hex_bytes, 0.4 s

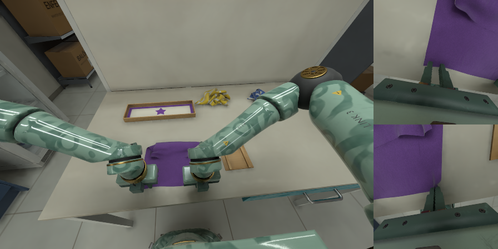R 44 497 143, 0 100 0, 100 0 10, 2. L -147 490 137, 0 100 0, 100 0 9, 17. Base. Head -6 49. Camera 1310, 0 75 66, 100 0 0

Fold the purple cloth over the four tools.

800800800800800800FB68338507FB7F17FD7FCA22800800800800800
